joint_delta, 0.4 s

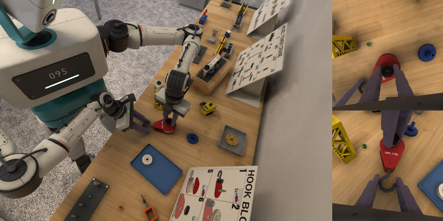R joints 82 -7 -105 113 41 -67 76, 297 207 19, 33 51 -80, 84 -54 0, 42. L joints 72 71 -70 128 86 -95 165, 350 292 64, 0 0 -100, 95 33 0, 29. Torso joints 263. Base. Camera 617 3 725, -40 39 -83, 61 79 8

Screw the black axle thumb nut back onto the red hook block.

R500500500500500499501492 L496501498500496504499496 B500500500
